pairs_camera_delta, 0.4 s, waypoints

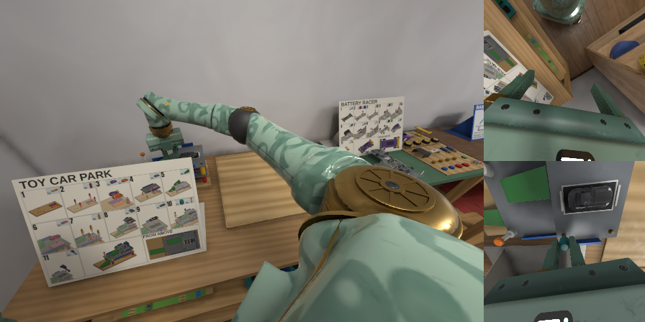R -260 0 613, 1 78 63, 91 -27 32, 19. L -320 234 155, 1 78 62, -58 51 -63, 110. Base. Head -54 39. Camera 543, 0 -78 -62

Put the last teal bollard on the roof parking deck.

R: position x=-1 y=+4 z=+5 rotation rx=-0.1 ry=+0.1 rz=+0.0 grip=-19 | L: position x=+0 y=+0 z=+0 rotation rx=-0.1 ry=+0.1 rz=+0.7 | base forward=+0 left=+0 turn_left=+0.0
